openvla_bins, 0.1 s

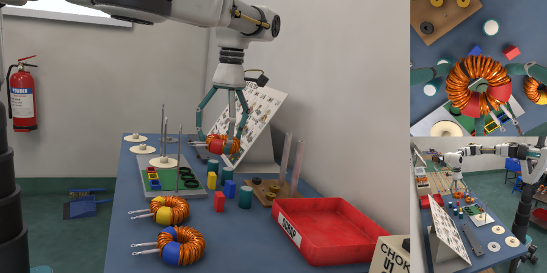R 45 19 798, -8 96 27, -77 11 -62, 84, tips 0 -48 198, 41 25 199, -43 26 199. Base. Camera 373, 9 -96 -27

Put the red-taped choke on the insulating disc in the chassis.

117 117 139 128 128 128 102 128 128 128 128 128 128 127 127 128 128 128 128
